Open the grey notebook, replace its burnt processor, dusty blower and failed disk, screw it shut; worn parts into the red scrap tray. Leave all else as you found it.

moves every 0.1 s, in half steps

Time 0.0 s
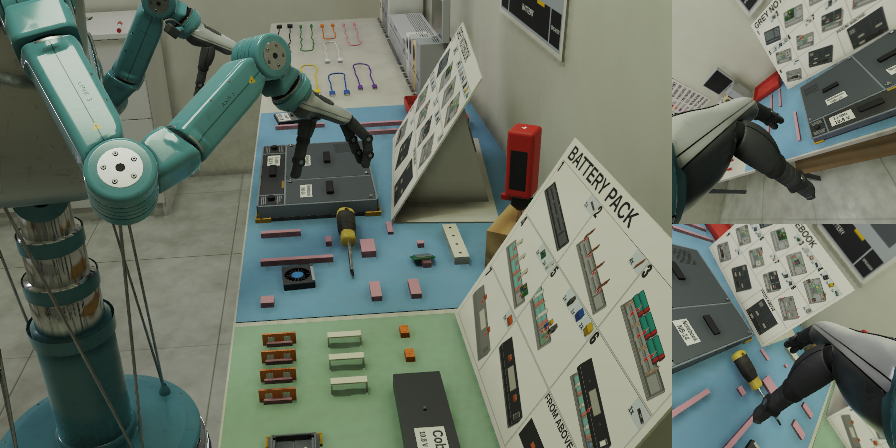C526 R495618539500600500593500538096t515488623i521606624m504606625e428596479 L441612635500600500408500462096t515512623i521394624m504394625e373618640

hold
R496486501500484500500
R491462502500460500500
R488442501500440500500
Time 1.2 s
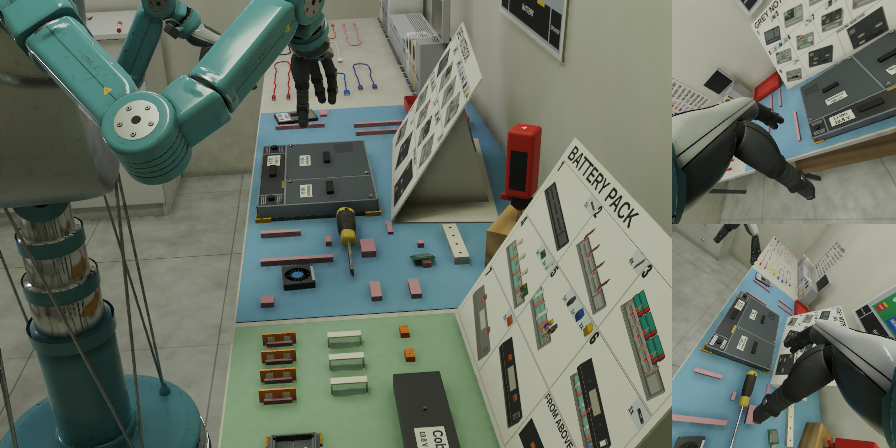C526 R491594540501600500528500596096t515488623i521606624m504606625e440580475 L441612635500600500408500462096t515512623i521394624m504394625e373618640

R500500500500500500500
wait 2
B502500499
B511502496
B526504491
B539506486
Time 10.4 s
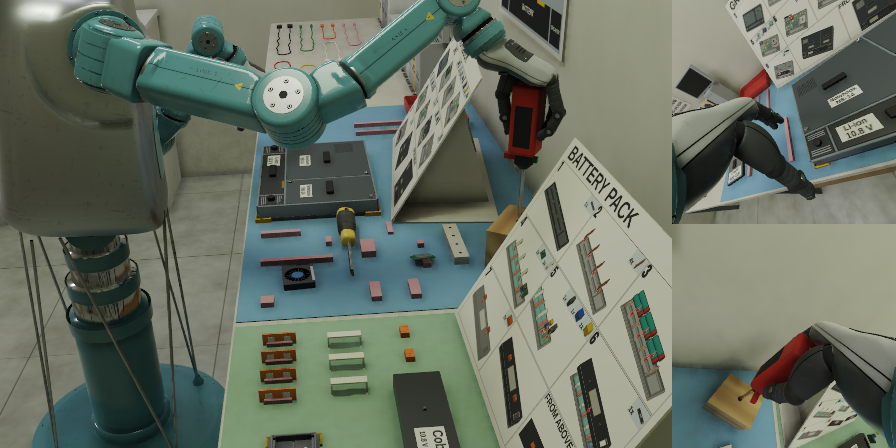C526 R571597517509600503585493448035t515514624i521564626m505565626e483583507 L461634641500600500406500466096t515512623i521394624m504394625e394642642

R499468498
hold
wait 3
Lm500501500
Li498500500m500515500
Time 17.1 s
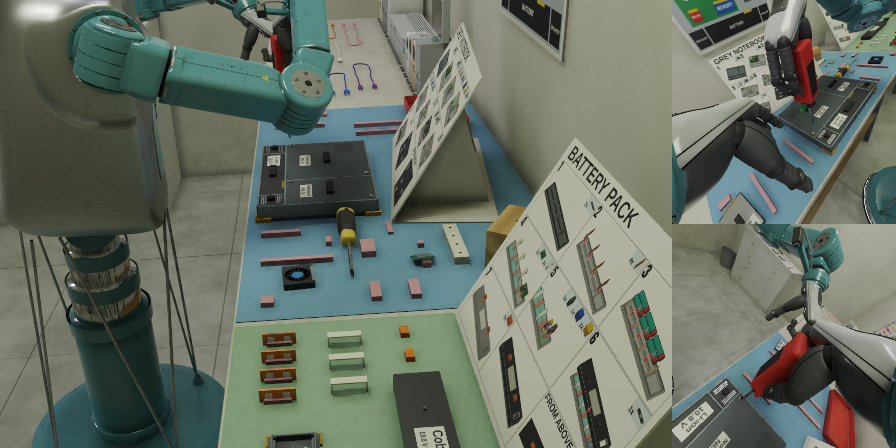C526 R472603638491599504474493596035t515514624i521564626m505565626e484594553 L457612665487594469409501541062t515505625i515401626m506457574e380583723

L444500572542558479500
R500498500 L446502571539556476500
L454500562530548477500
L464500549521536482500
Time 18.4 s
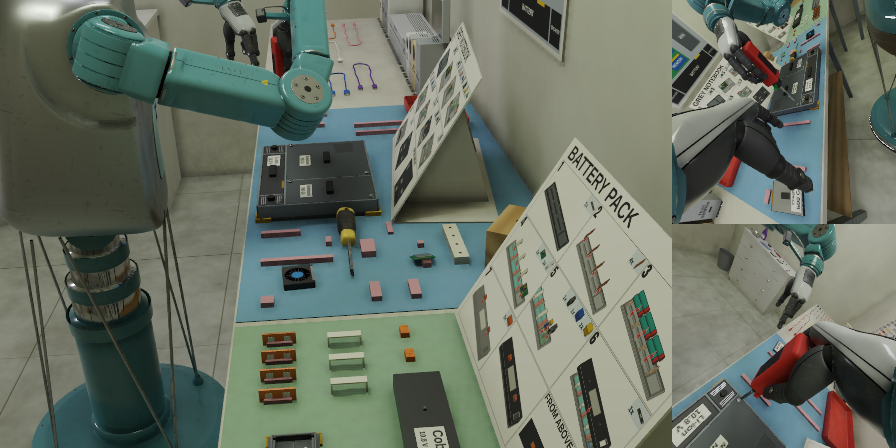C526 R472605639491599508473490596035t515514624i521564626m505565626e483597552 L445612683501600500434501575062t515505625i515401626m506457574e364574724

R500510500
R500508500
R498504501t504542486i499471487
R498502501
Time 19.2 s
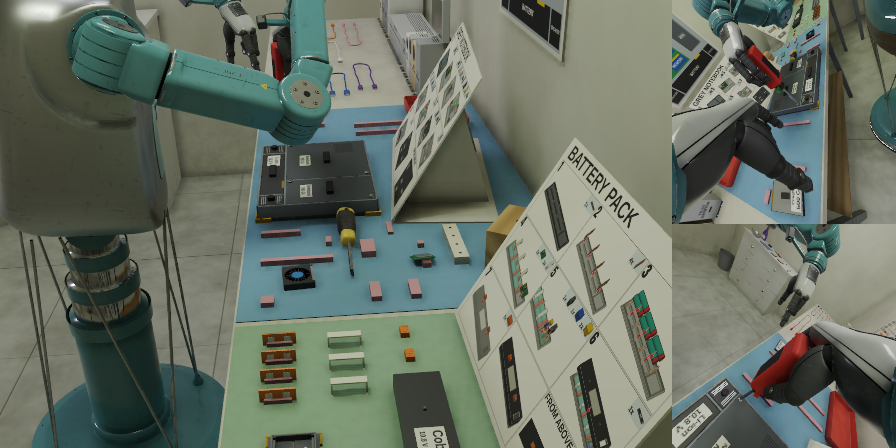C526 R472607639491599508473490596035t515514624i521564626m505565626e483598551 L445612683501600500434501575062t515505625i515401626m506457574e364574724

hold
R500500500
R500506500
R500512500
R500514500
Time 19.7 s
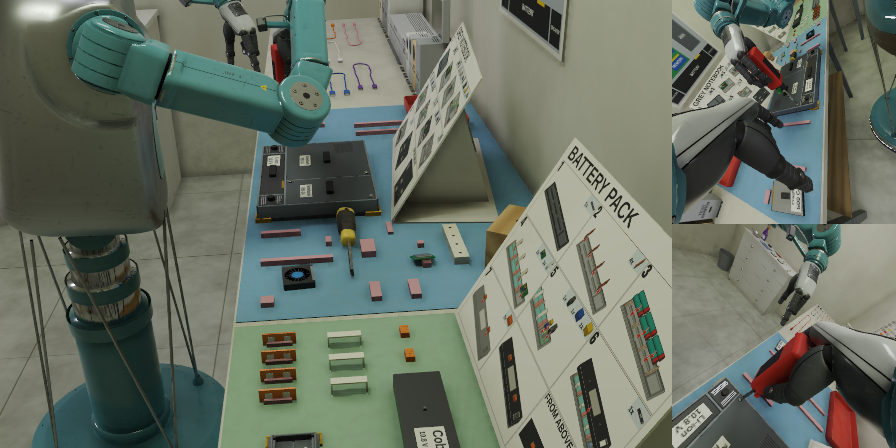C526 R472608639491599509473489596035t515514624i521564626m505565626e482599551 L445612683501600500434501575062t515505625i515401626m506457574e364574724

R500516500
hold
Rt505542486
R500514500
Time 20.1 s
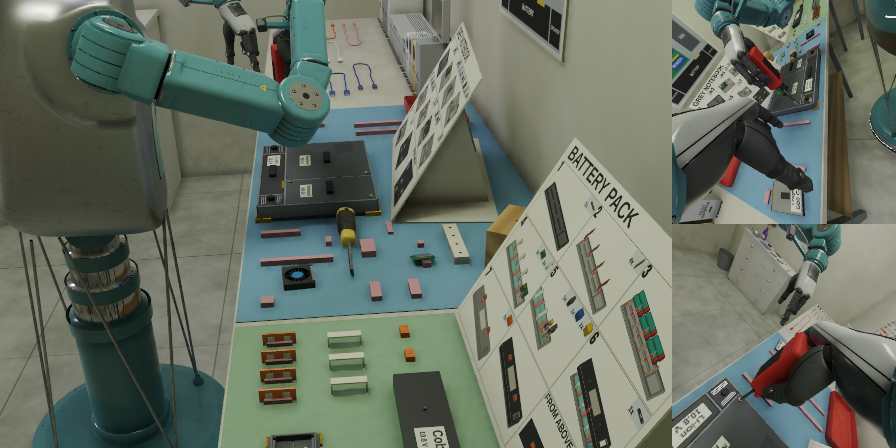C526 R472608639491599509473489596035t516514624i521564626m505565625e482599551 L445612682501600500434501575062t515505625i515401626m506457574e364574724

hold
R500512500
hold
hold
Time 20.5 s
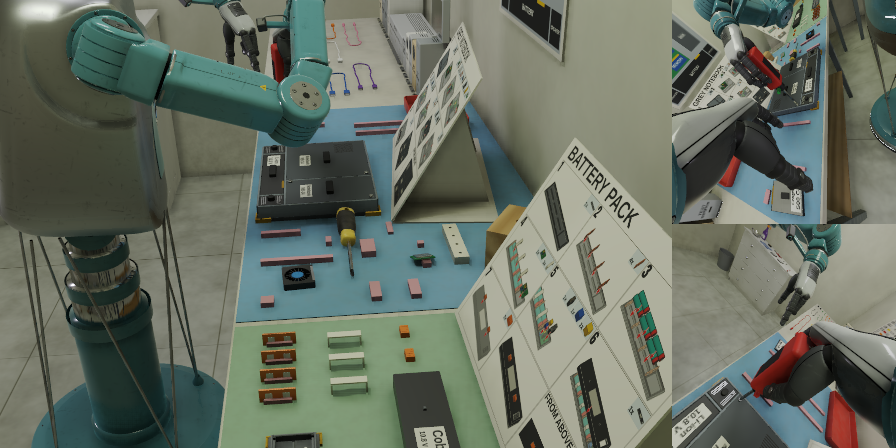C526 R472608639491599509473489596035t516514624i521564626m505565625e482599551 L445612682501600500434501575062t515505625i515401626m506457574e364574724

hold
hold
hold
hold
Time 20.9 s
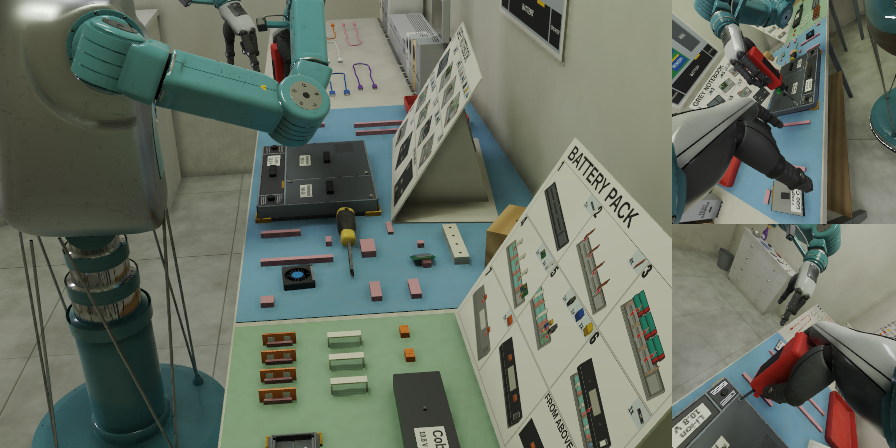C526 R472608639491599509473489596035t516514624i521564626m505565625e482599551 L445612682501600500434501575062t515505625i515401626m506457574e364574724

hold
hold
hold
R499514498
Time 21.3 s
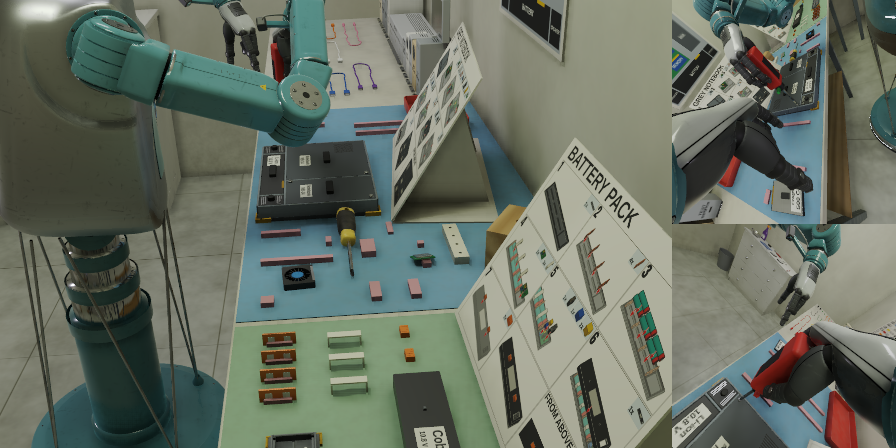C526 R472608639491599509473489596035t516514624i521564626m505565625e482599551 L445612682501600500434501575062t515505625i515401626m506457574e364574724

hold
R502512499
R502514499
hold
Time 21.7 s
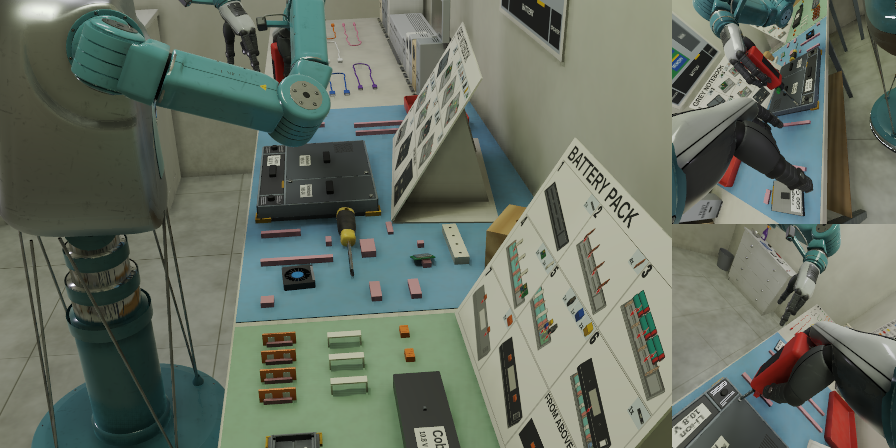C526 R472608639491599509473489596035t516514624i521564626m505565625e482598551 L445612682501600500434501575062t515505625i515401626m506457574e364574724

R499514498
hold
R500514500
hold
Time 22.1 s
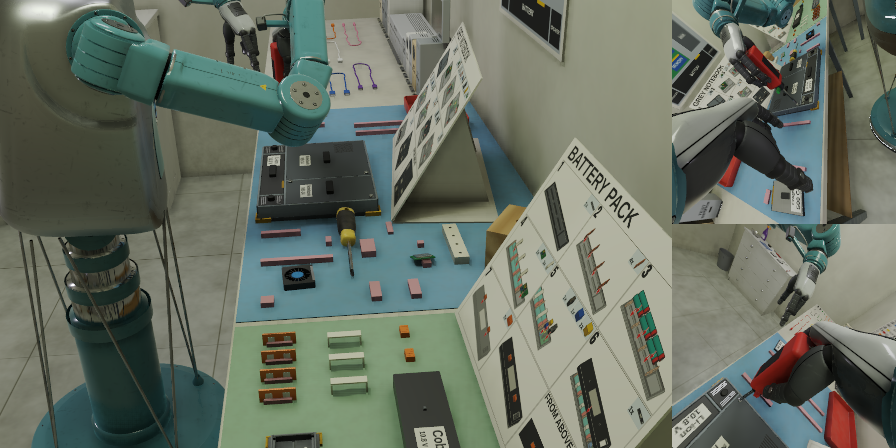C526 R472608639491599509473489596035t516514624i521564626m505565625e482598551 L445612682501600500434501575062t515505625i515401626m506457574e364574724

hold
hold
R500512497
hold
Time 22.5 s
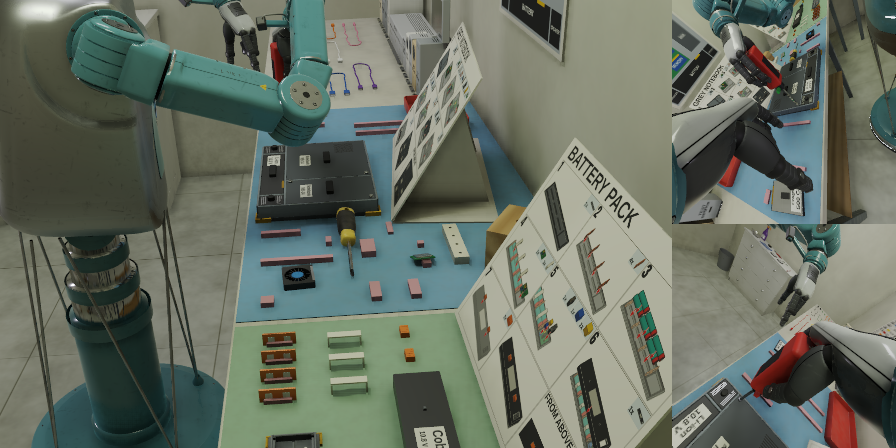C526 R472608639491599509473489596035t516514624i521564626m505565625e482598551 L445612683501600500434501575062t515505625i515401626m506457574e364574724

R500514500
R500514500
hold
hold
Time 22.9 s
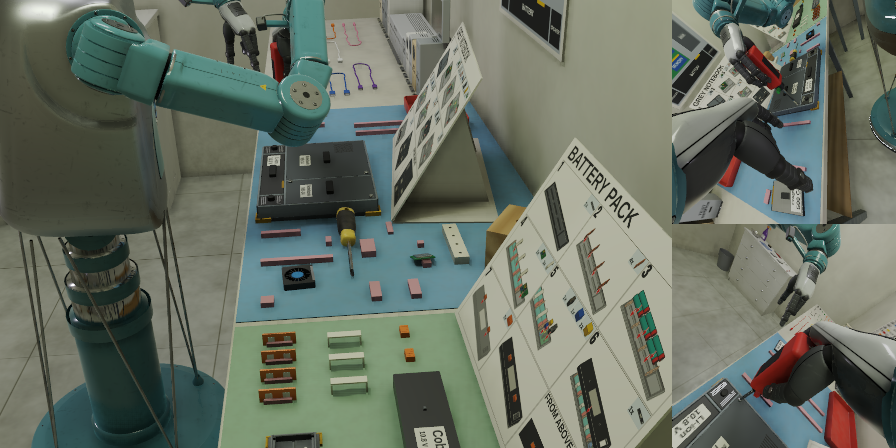C526 R472608639491599509473489596035t516514624i521564626m505565625e482598551 L445612682501600500434501575062t515505625i515401626m506457574e364574724

hold
hold
R500488500
R499466496
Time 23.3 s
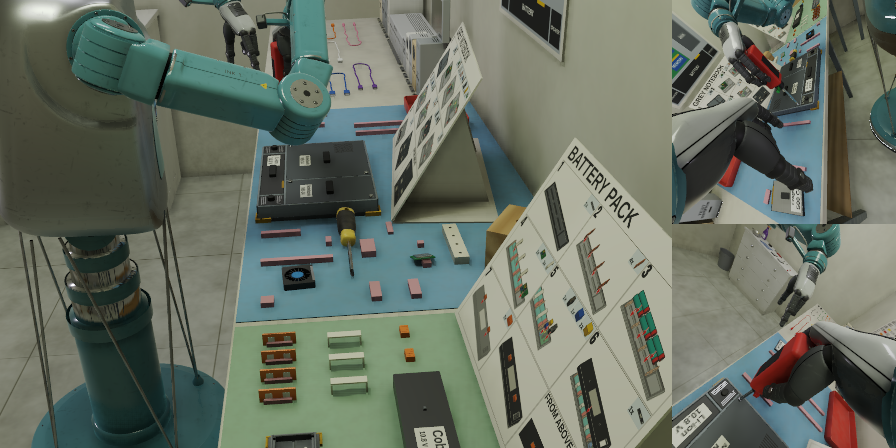C526 R472607639491599508473490596035t516514624i521564626m505565626e483598551 L445612683501600500434501575062t515505625i515401626m506457574e364574724

R500458477
R502466453
R506482418
R508494394
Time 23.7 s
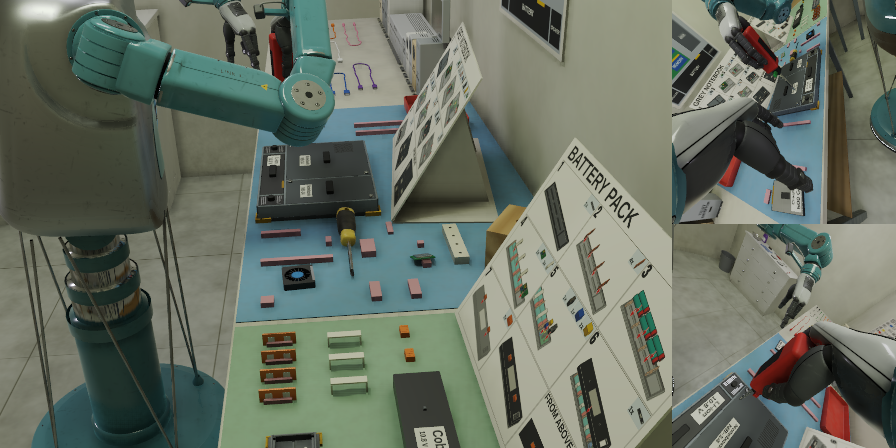C526 R472601629491599508473490596035t516514624i521564626m505565626e484596545 L445612683501600500434501575062t515505625i515401626m506457574e364574724

R506500381
R503500380
R505502384498500501500
R509504388
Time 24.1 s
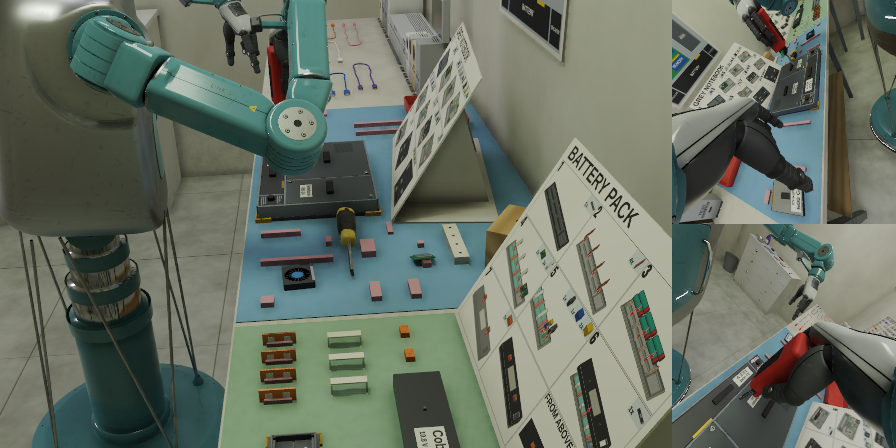C526 R473601602491599509474489596035t517514624i521564626m505564625e482600522 L445612683501600500434501575062t515505625i515401626m506457574e364574724

R507506410
R504510435
R500514467
R500516490
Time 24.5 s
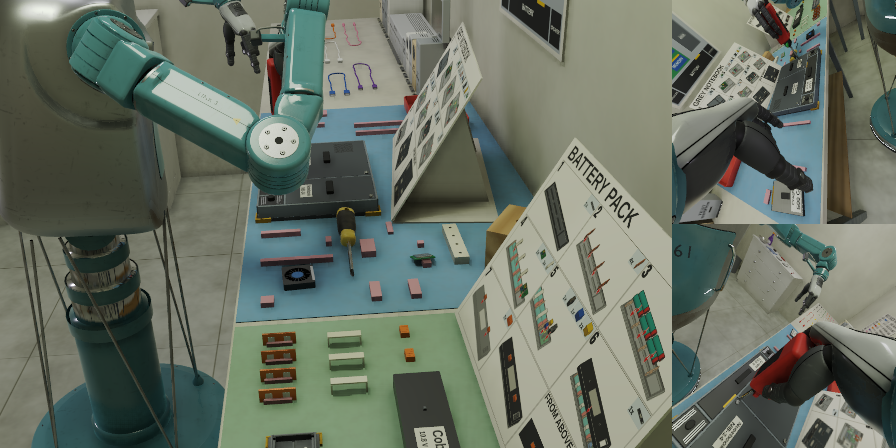C526 R474603590491599509474489596035t517514624i521564626m505564625e477601508 L445612683501600500434501575062t515505625i515401626m506457574e364574724

R500510500
R500504500t502542487m500483492
hold
hold
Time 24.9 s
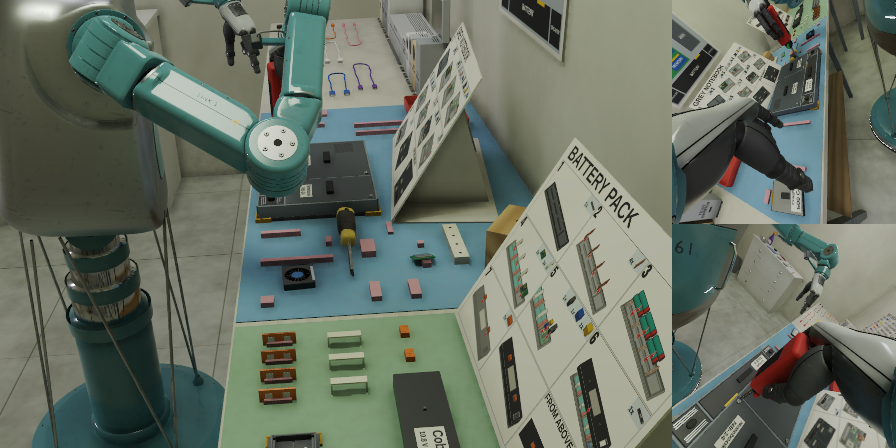C526 R474605590491599508474490596035t516514624i521564626m504564625e477602508 L445612683501600500434501575062t515505625i515401626m506457574e364574724

hold
R503502500
R504504502
R504504502502500499500
R501502502
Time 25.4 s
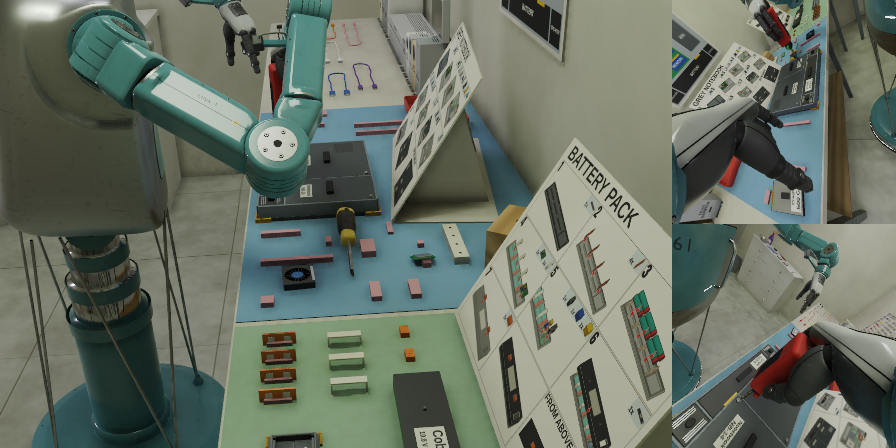C526 R475606590491599509474489596035t516514624i521564626m504564625e477602508 L445612683501600500434501575062t515505625i515401626m506457574e364574724

R500504500
R499506498
R499506498
hold
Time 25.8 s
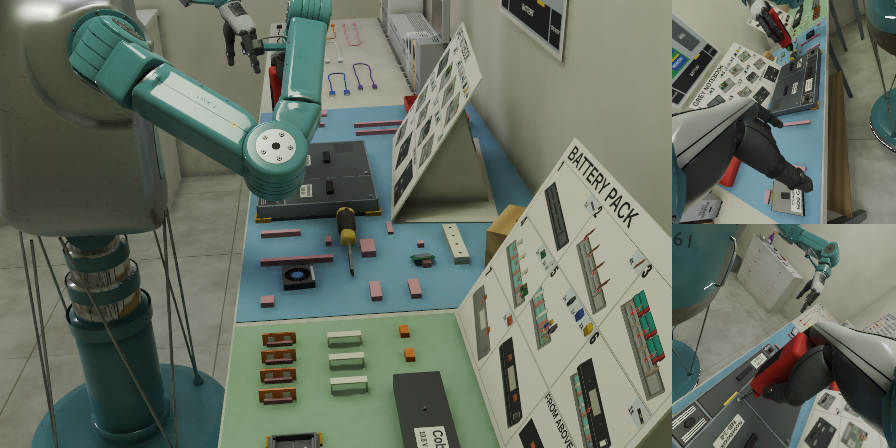C526 R475607590491599509474489596035t516514624i521564626m504564625e476603507 L445612683501600500434501575062t515505625i515401626m506457574e364574724

R500500500
hold
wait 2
R500502500
R500506500
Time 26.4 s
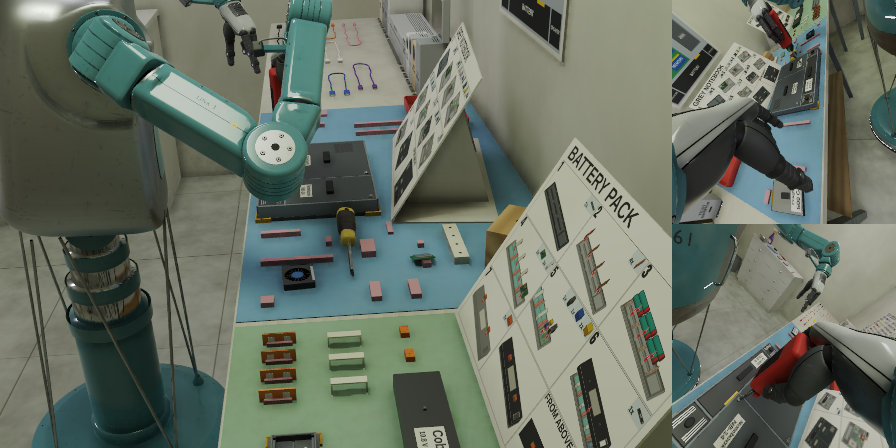C526 R475607590491599509474489596035t516514624i521564626m504564625e476603507 L445612683501600500434501575062t515505625i515401626m506457574e364574724

R500510500
R500512500
R502514499
hold
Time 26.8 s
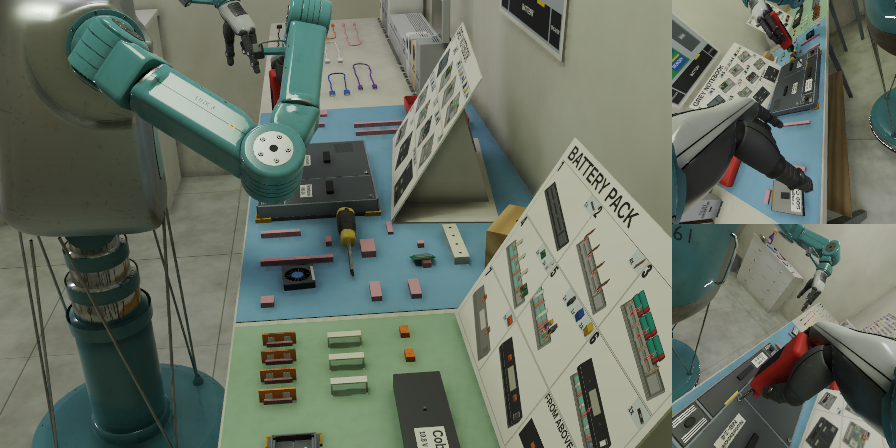C526 R475608590491599509474489596035t516514624i521564626m504564625e475603506 L445612683501600500434501575062t515505625i515401626m506457574e364574724

hold
R500512500
hold
R500510500
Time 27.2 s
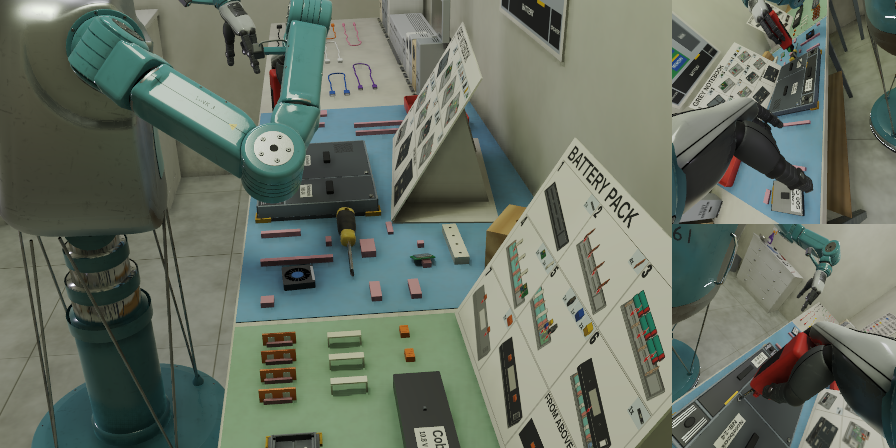C526 R475608590491599509474489596035t516514624i521564626m504564625e475603506 L445612683501600500434501575062t515505625i515401626m506457574e364574724

hold
hold
hold
hold
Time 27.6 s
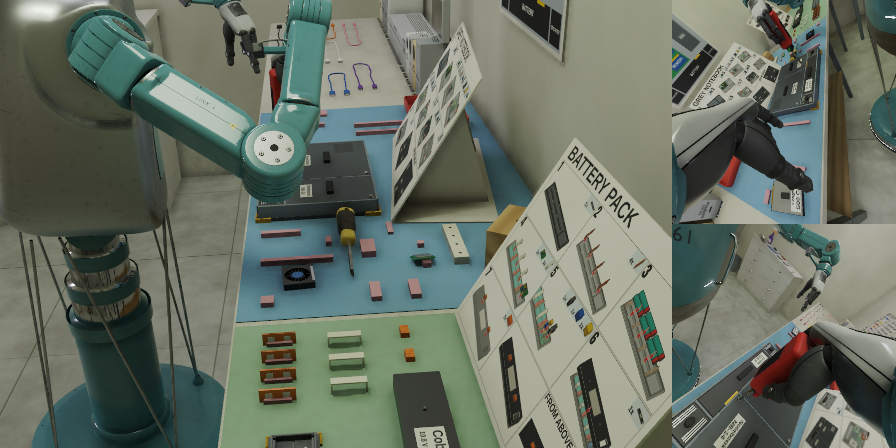C526 R475608590491599509474489596035t516514624i521564626m504564625e475603507 L445612683501600500434501575062t515505625i515401626m506457574e364574724

hold
hold
hold
hold
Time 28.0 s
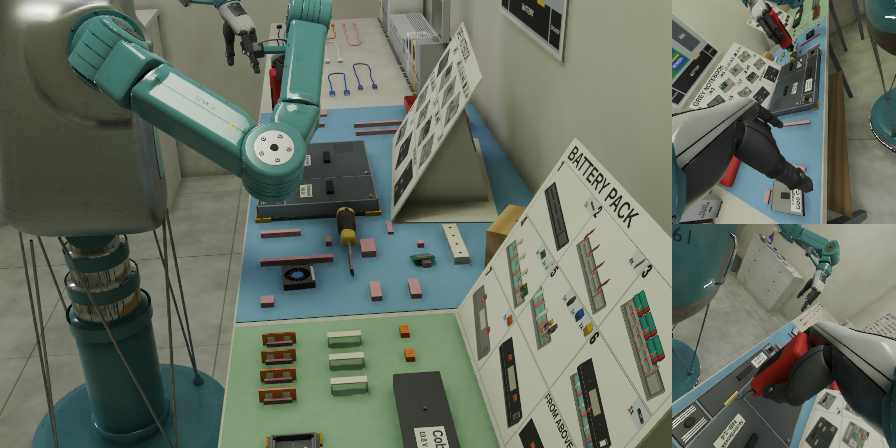C526 R475608590491599509474489596035t516514624i521564626m504564625e475603507 L445612683501600500434501575062t515505625i515401626m506457574e364574724

R500510500
hold
Rt501542487
hold
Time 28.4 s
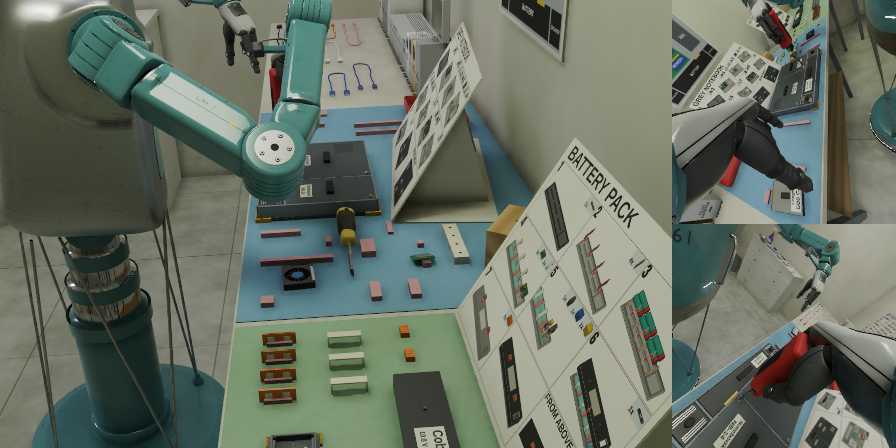C526 R475608590491599509474489596035t516514624i521564626m504564625e476603507 L445612683501600500434501575062t515505625i515401626m506457574e364574724

hold
hold
hold
hold
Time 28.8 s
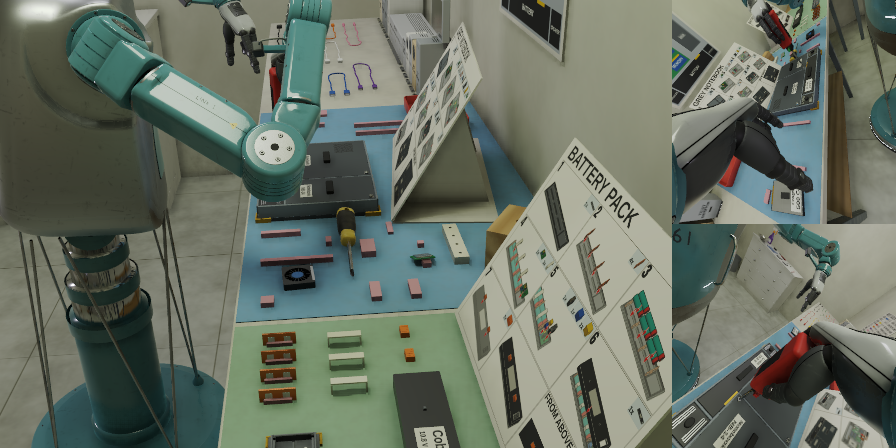C526 R475608590491599509474489596035t516514624i521564626m504564625e476603507 L445612683501600500434501575062t515505625i515401626m506457574e364574724

R502510499
hold
hold
R500512500
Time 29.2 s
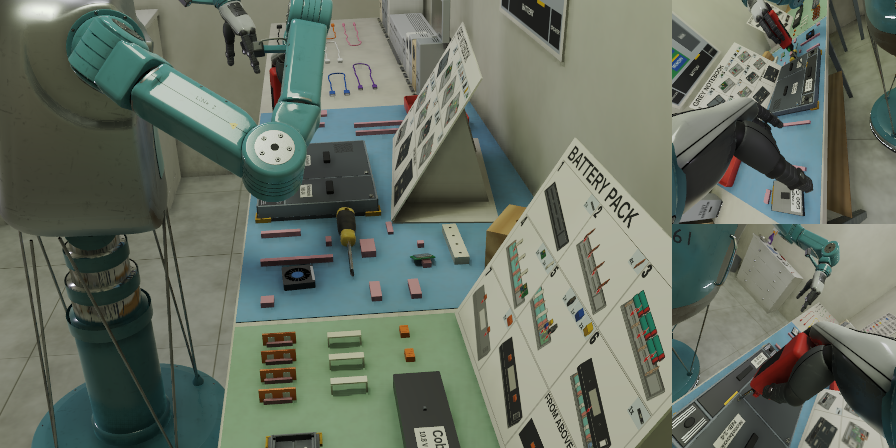C526 R475608590491599509474489596035t516514624i521564626m504564625e476603507 L445612683501600500434501575062t515505625i515401626m506457574e364574724

hold
hold
hold
hold
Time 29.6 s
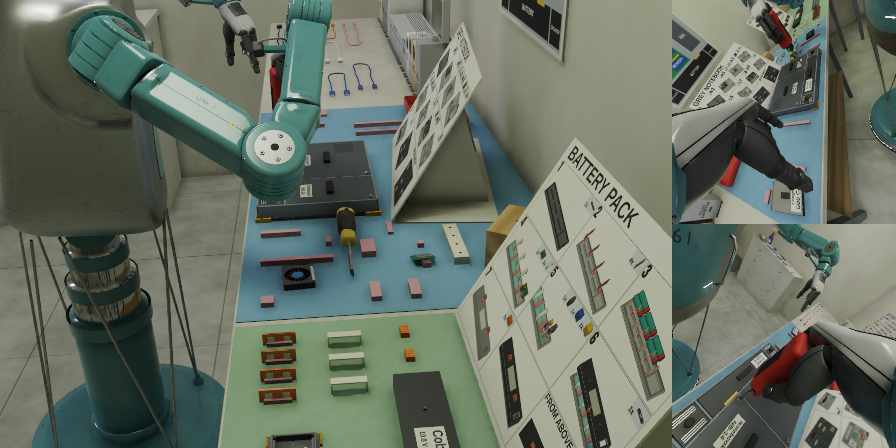C526 R475608590491599509474489596035t516514624i521564626m504564625e476603507 L445612683501600500434501575062t515505625i515401626m506457574e364574724

R502510499
hold
hold
hold
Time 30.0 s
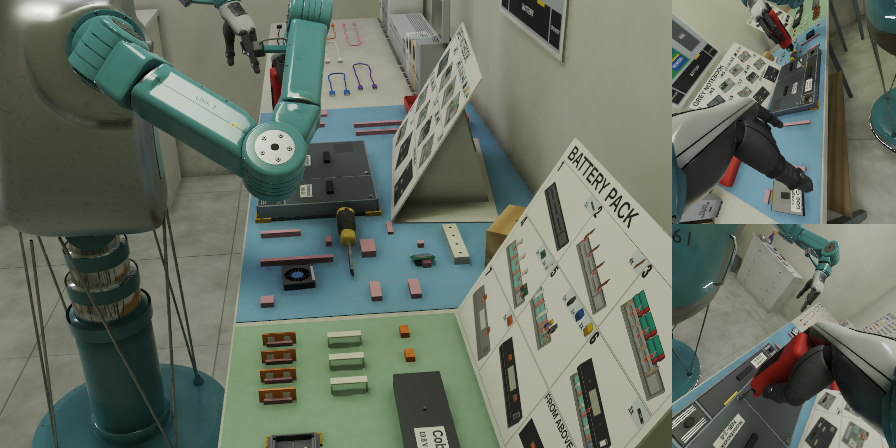C526 R475608590491599509474489596035t516514624i521564626m504564625e476603507 L445612683501600500434501575062t515505625i515401626m506457574e364574724

R499486498
R504464499
R524456505
R550468510
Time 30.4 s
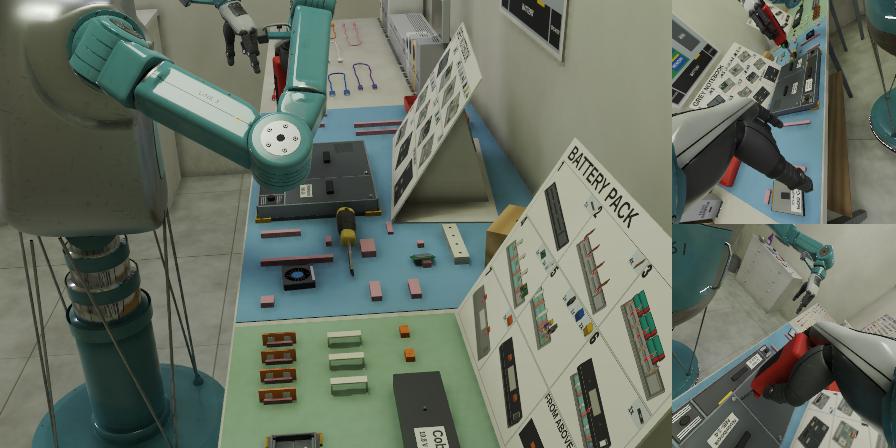C526 R477602591491599509474489596035t515514624i521564626m504564625e478600509 L445612683501600500434501575062t515505625i515401626m506457574e364574724

R582484516
R608496521
R618500521
R613500521
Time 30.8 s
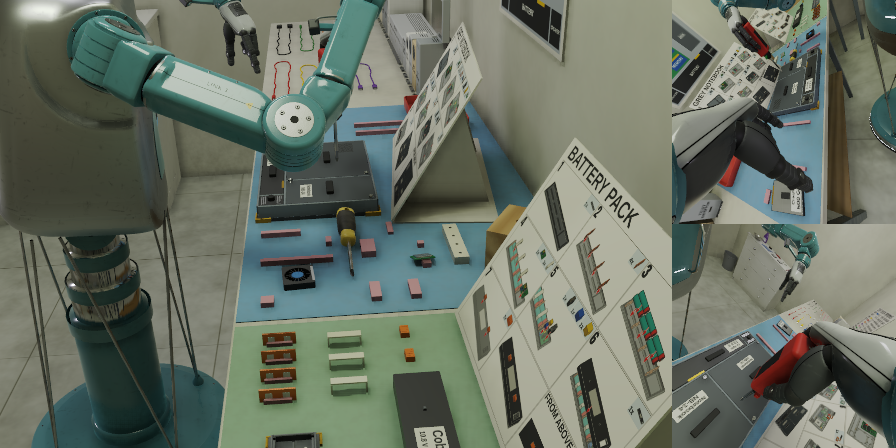C526 R500601595490599509473489596035t515514624i521564626m504564625e483596517 L445612683501600500434500575062t515505625i515401626m506457574e364574724

R591504515
R566508511
R535514506
R511516502
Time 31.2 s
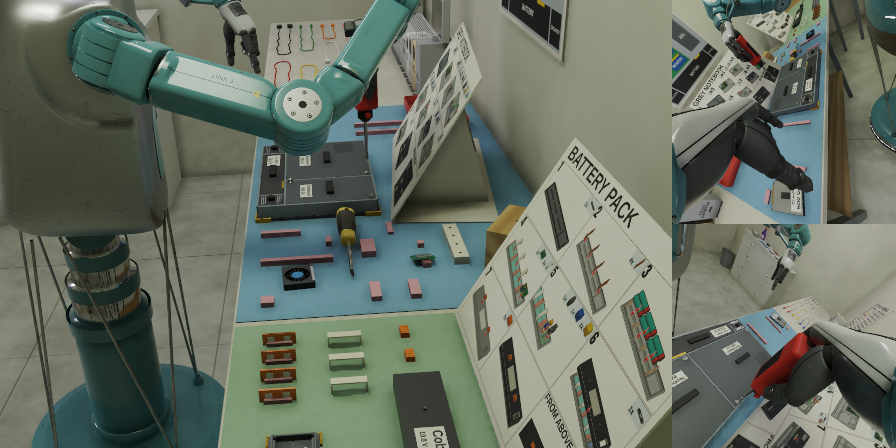C526 R512603597490599509473489596035t515514624i521564626m504565625e486593524 L445612683501600500434500575062t515505625i515401626m506457574e364574724

R500510500
hold
R500498500499500498500
hold
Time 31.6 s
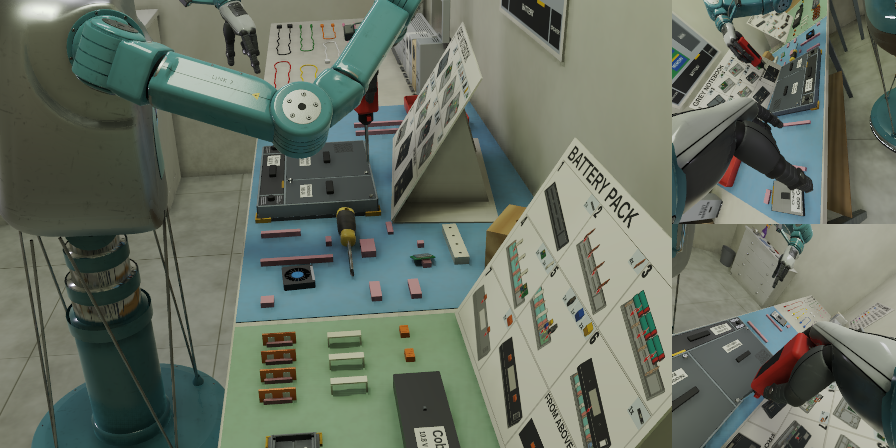C526 R512604597491599509473489596035t515514624i521564626m504565625e485593524 L445612683501600500434501575062t515505625i515401626m506457574e364574724

R500498500
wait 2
R498504504500500503500
R496510508
R498512507
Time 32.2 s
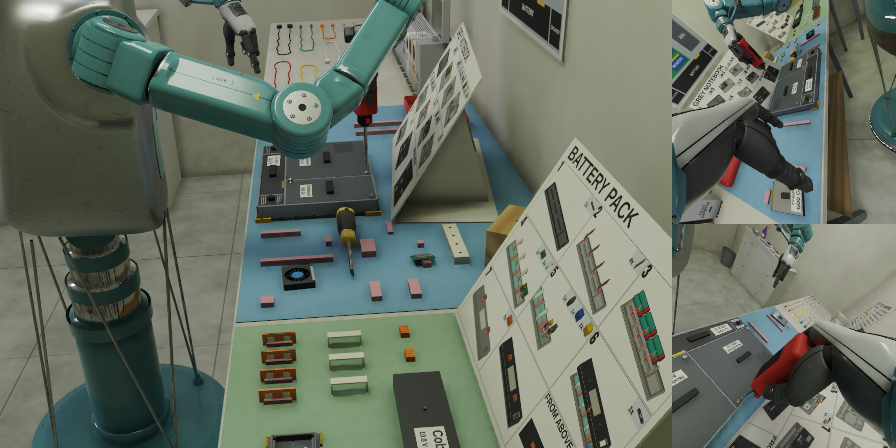C526 R511606598490599508473489596035t515514624i521564626m504565625e485594524 L445612683501600500434501575062t515505625i515401626m506457574e364574724

R500510503
R501508502
R500508500
R500506500
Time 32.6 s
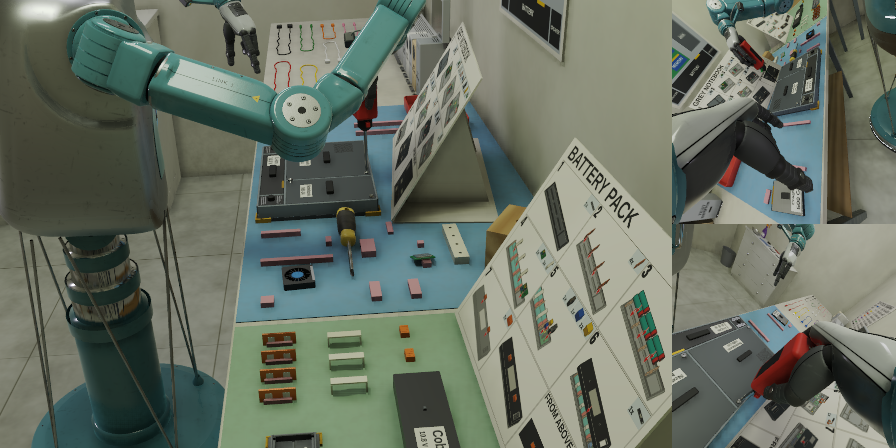C526 R511608598490599508473489596035t515514624i521564626m504565625e485595524 L445612683501600500434501575062t515505625i515401626m506457574e364574724

hold
R502504499
hold
Rt504543487i498471486
hold
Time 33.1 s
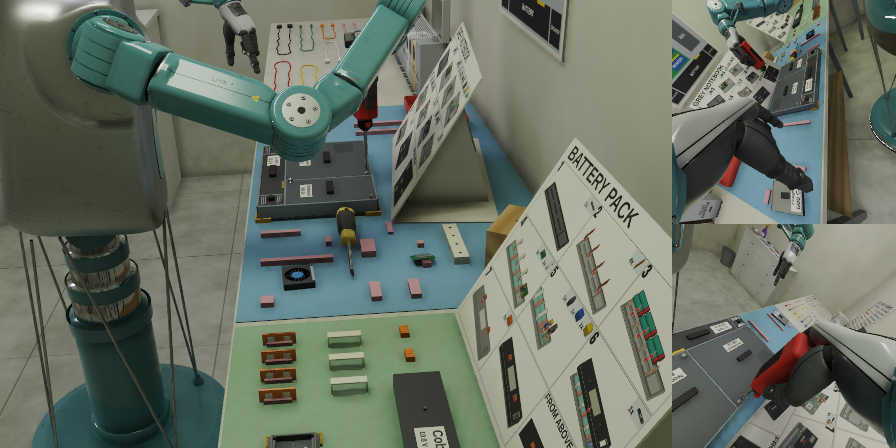C526 R512608598490599508473489596035t515514624i522564626m504565625e485595524 L445612683501600500434501575062t515505625i515401626m506457574e364574724

hold
hold
hold
hold
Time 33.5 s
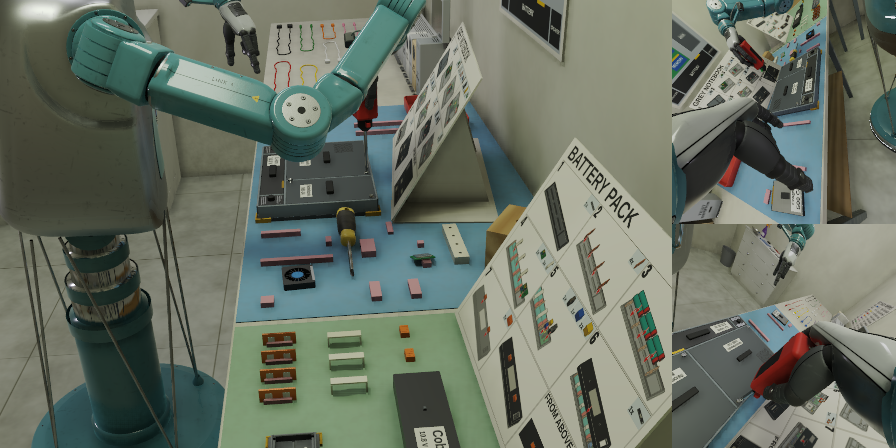C526 R512608598491599508474489596035t515514624i523563625m505564625e485595524 L445612683501600500434501575062t515505625i515401626m506457574e364574724

hold
hold
hold
hold
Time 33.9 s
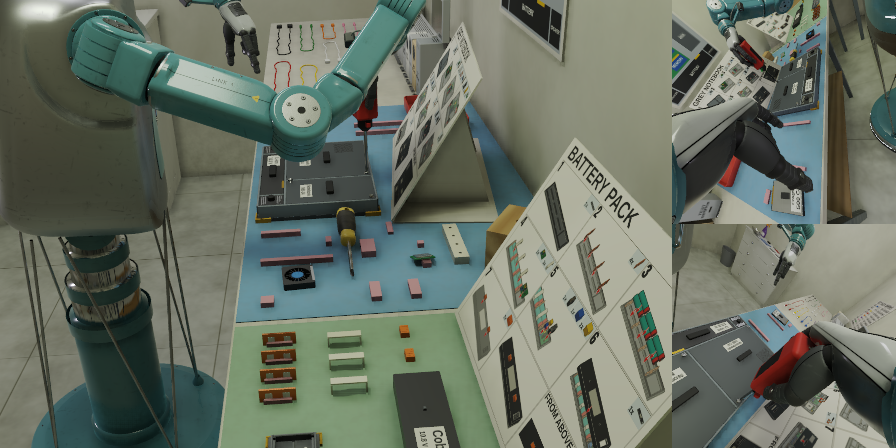C526 R512608598491599508474489596035t515514624i523563625m505564625e485595524 L445612683501600500434501575062t515505625i515401626m506457574e364574724

Rt505543487
hold
hold
hold
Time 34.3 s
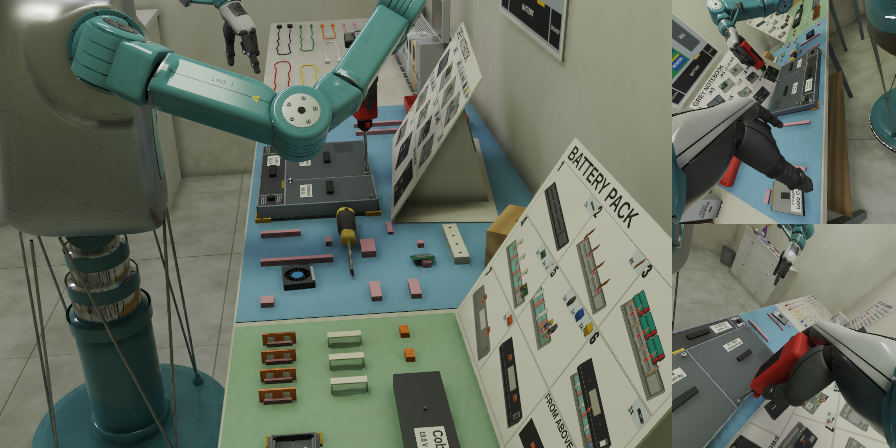C526 R512608598491599508474490596035t515514624i523563625m505564625e485595524 L445612683501600500434501575062t515505625i515401626m506457574e364574724

hold
hold
R498496501
R499494498
R499494498t505543486
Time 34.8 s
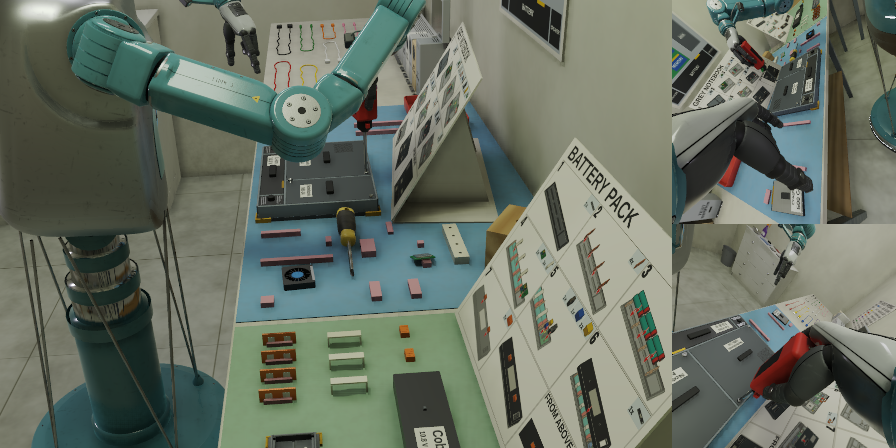C526 R512608598490599508473490596035t516513624i524563626m505564625e485595524 L445612683501600500434501575062t515505625i515401626m506457574e364574724

R498496497
R499500498
R500504500
hold
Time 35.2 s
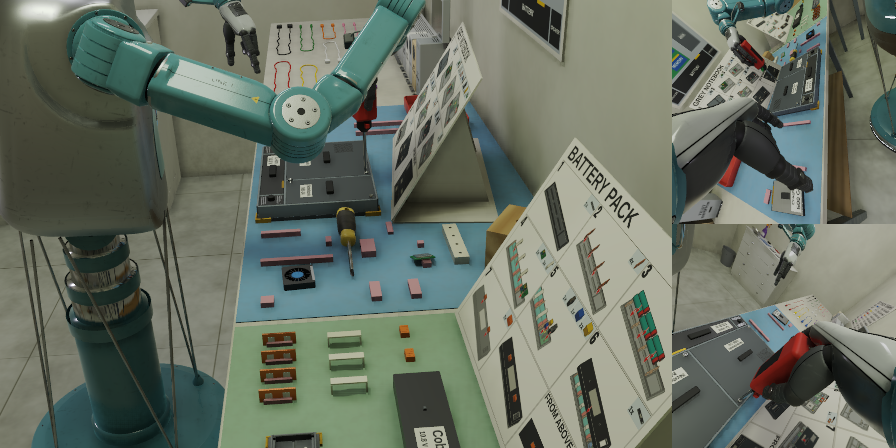C526 R511608597491599508474489596035t516513624i524563625m505564625e484595524 L445612683501600500434501575062t515505625i515401626m506457574e364574724

hold
hold
R501498502
Rt506544486i496471486
R501496502
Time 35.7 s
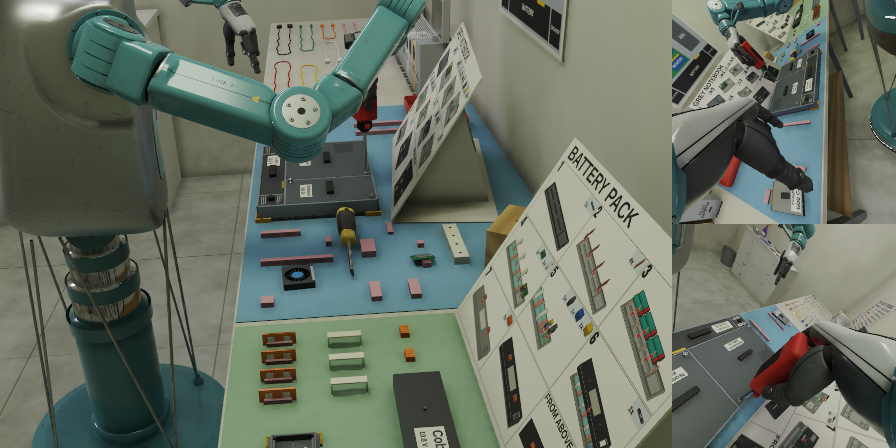C526 R512608597491599508473490596035t516513624i523563625m505564625e485595524 L445612683501600500434501575062t515505625i515401626m506457574e364574724

R503496500
R503498500
R501502502
hold
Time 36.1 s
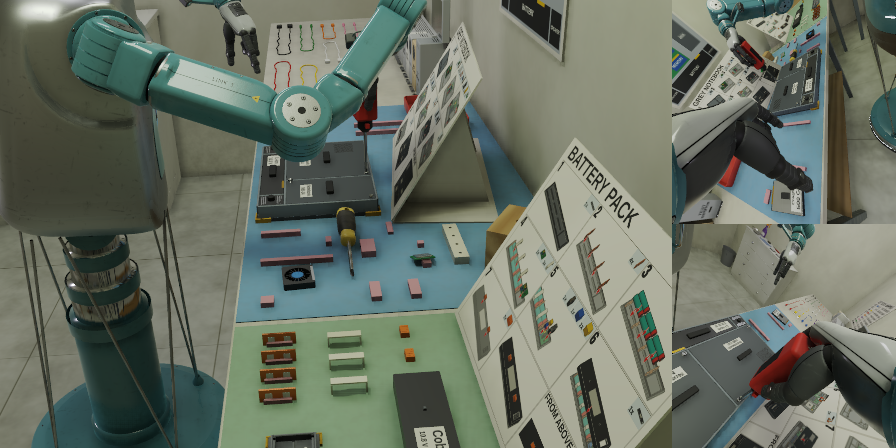C526 R512608598491599508473490596035t518513624i522564625m504563625e485595524 L445612683501600500434501575062t515505625i515401626m506457574e364574724

hold
Rt502544486
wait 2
R500502500
R500506500
R500510500
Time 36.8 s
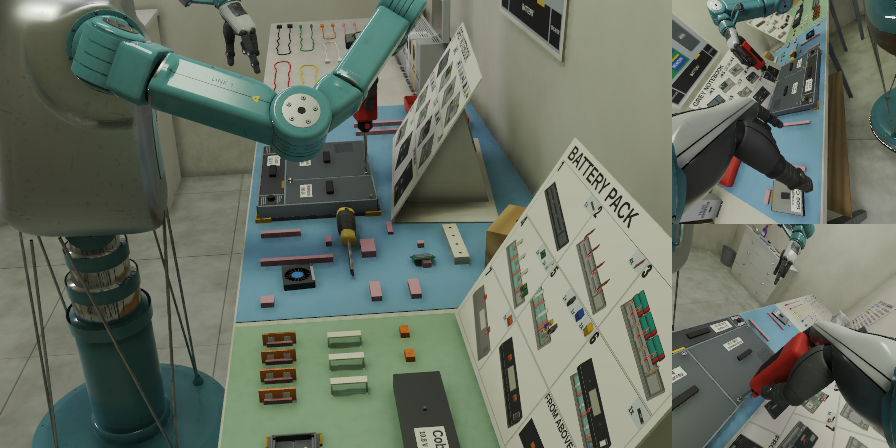C526 R512608598491599508473490596035t518513624i522564625m504563625e485595524 L445612683501600500434501575062t515505625i515401626m506457574e364574724

hold
R500512500
hold
Rt501544487
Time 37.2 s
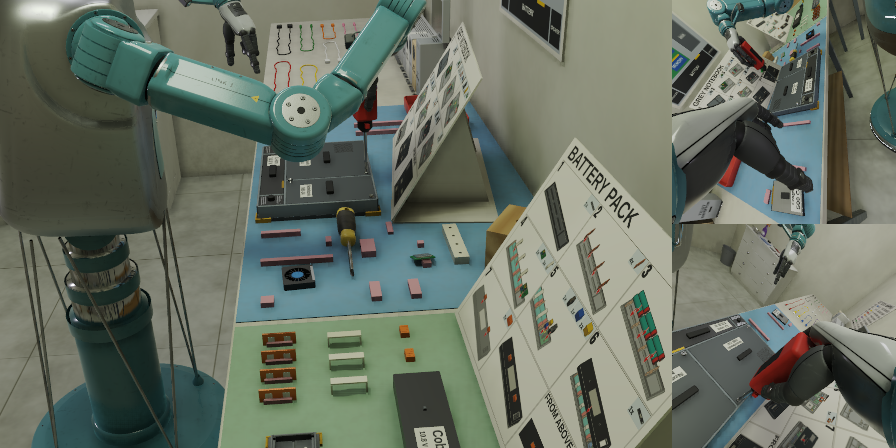C526 R512608598491599508474490596035t518513624i522564625m504563625e485595524 L445612683501600500434501575062t515505625i515401626m506457574e364574724

R502514499
hold
hold
R500514500
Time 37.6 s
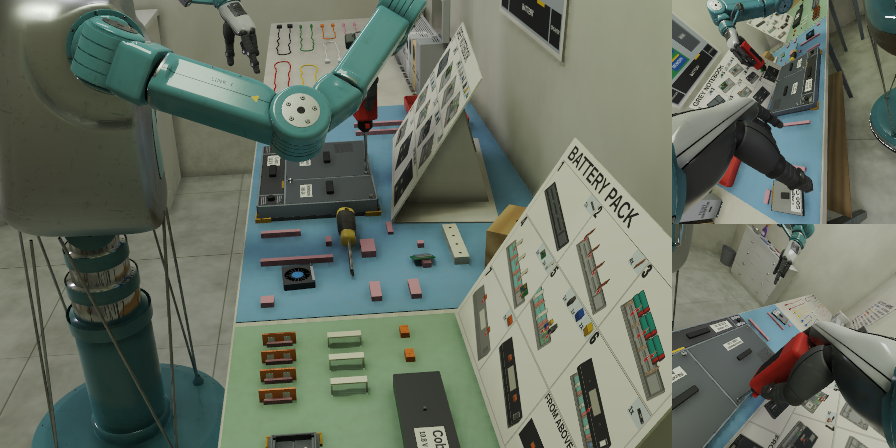C526 R512608598491599508474490596035t518513624i522564625m504563625e485595524 L445612683501600500434501575062t515505625i515401626m506457574e364574724

hold
R500512500
Rt500544487
hold
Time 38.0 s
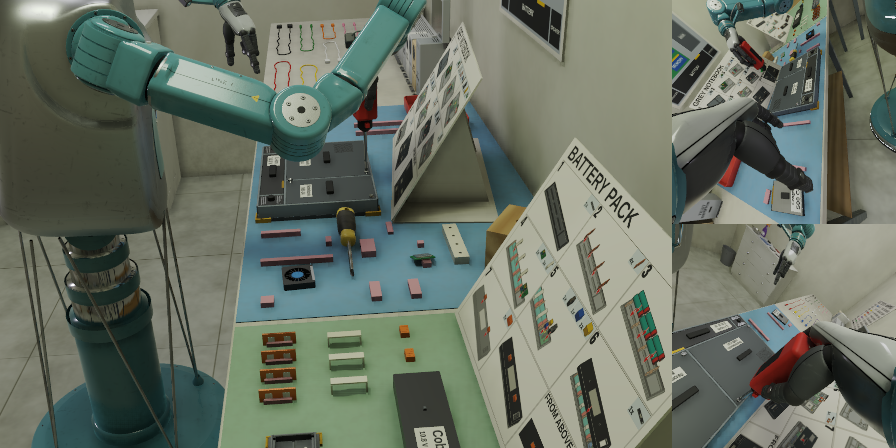C526 R512608598491599508474490596035t517513624i522564625m504563625e485595524 L445612683501600500434501575062t515505625i515401626m506457574e364574724

hold
hold
hold
hold
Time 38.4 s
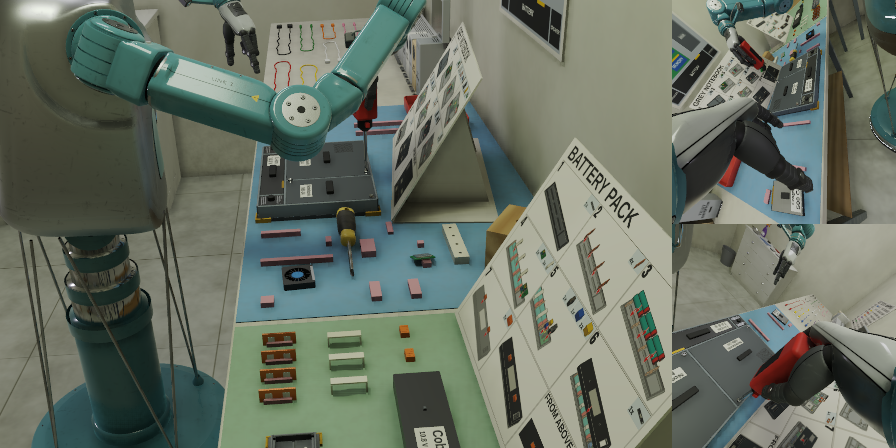C526 R512608598491599508474490596035t517513624i522564625m504563625e485595525 L445612683501600500434501575062t515505625i515401626m506457574e364574724

hold
R502514499
hold
R502512499
